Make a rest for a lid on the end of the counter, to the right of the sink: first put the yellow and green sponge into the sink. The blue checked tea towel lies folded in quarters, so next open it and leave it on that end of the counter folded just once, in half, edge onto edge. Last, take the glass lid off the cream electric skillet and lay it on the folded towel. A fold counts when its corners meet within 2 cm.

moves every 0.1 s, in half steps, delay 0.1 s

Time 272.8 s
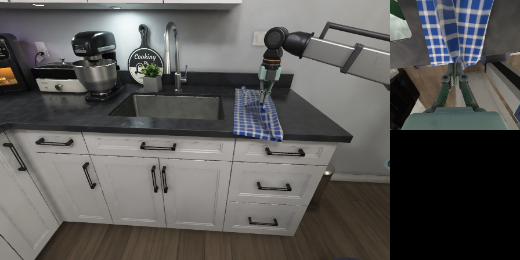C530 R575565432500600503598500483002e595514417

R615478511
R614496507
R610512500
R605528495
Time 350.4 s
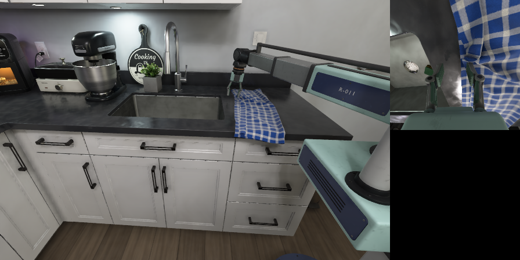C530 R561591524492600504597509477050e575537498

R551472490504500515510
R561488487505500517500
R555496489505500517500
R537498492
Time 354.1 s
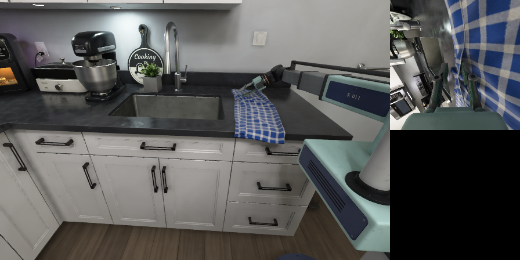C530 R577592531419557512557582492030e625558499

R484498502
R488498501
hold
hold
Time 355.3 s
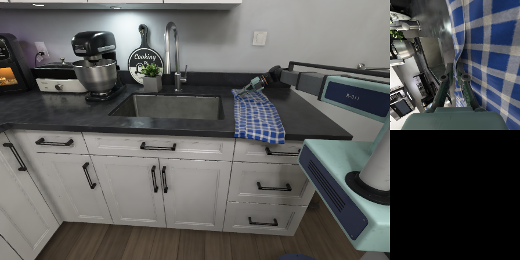C530 R575594531419557512557582492008e623559499

R502508499500500500492
hold
R500504500
hold
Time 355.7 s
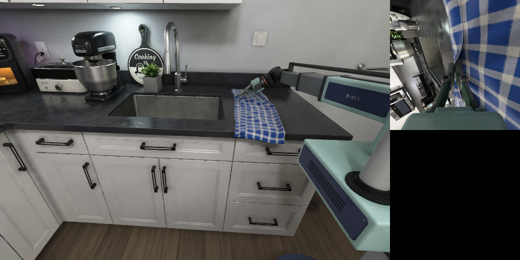C530 R575595531419557512557582492001e624560499

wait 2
R501496502498500494500
R501492502497500488500
R499484502496500478500
R497480503495502468500
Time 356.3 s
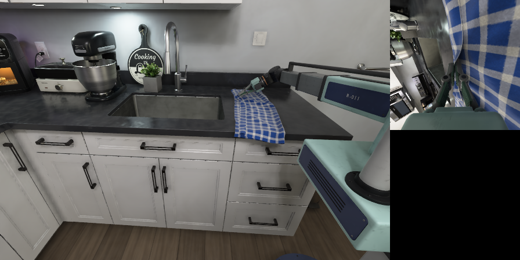C530 R575594531420559512559580491001e623558500

R495474505495502460500
R495470505494504456500
R495470505493504454500
R495470505493504452500
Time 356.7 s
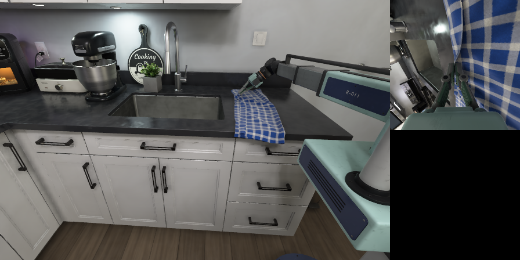C530 R574591532433574511573567489001e616548501

R496470507493502452500
R496470507493502452500
R494468508491502453500
R494468508491502453500
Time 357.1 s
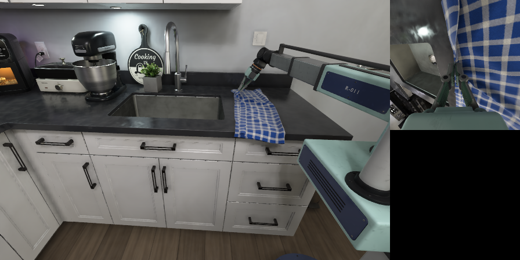C530 R574586533455589508588546485001e605537504

R492468508491500453500
R494470510493500452500
R494468510493500454500
R494470510493500454500
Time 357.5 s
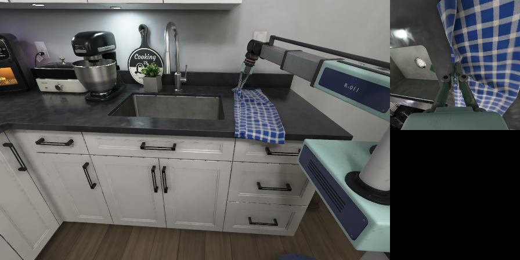C530 R573581534480598504596520483001e591528508

R494470508491500455500
R494472508492500457500
R494476508494500464500
R495482505495500474500
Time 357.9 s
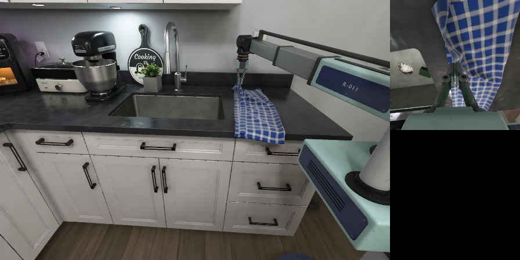C530 R572576536505600499598495482001e578522513

R497490503498500484500
hold
hold
R500500500
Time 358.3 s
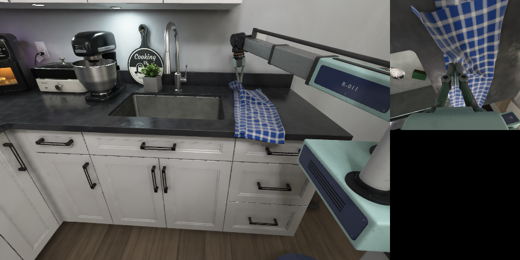C530 R571574536517599497597483483001e571521515

hold
hold
hold
hold
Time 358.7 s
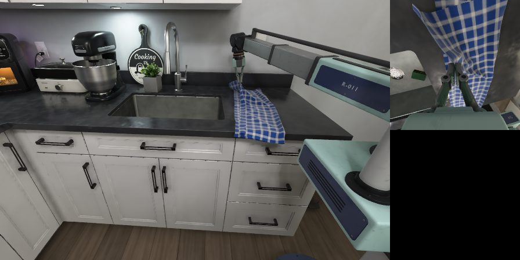C530 R571574536517599497597483483001e571521515

hold
hold
R496504501498500492500
R491510505496500487500
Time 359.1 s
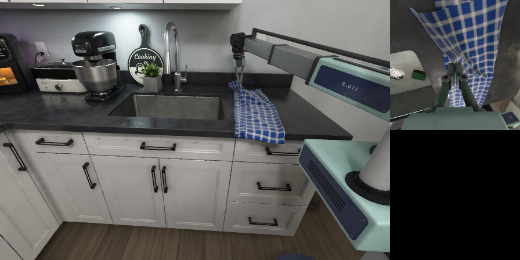C530 R571574536517599497597483483001e571521515

R480518510495500474500
R473524514494500464500
R471528516492500458500
R471534514492500458500
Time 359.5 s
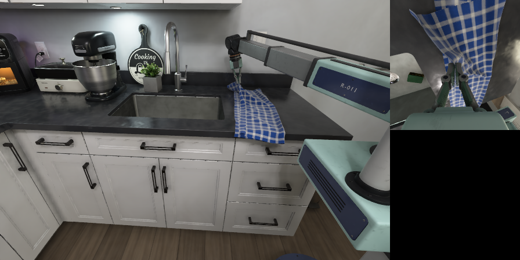C530 R569576537528596495595472483001e563524517

R475542515494500462500
R477548515495500468500
R481550514496500472500
R484544511496500478500
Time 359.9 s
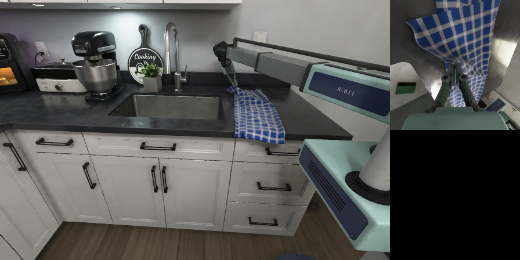C530 R565582540548588492586452485001e549534522

R490530507498500484500
hold
hold
R500500500500500500500
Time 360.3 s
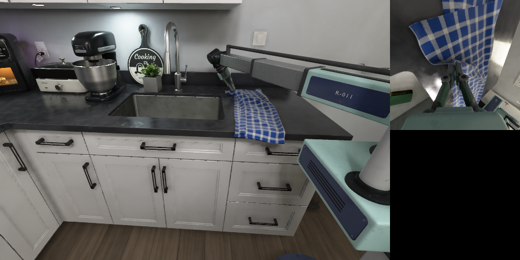C530 R563588541556582490581443485001e542542525

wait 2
R490506501
R482512503
R474518503
R472520504
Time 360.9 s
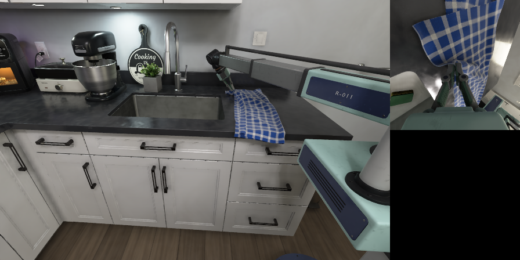C530 R561589542556582490581443485001e541542525

R474522503
R478524502
R482524501
R484522500
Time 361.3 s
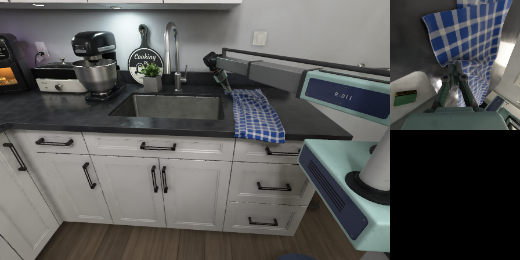C530 R557593542556582490581443485001e537546526

R490514501
R494508502
hold
hold
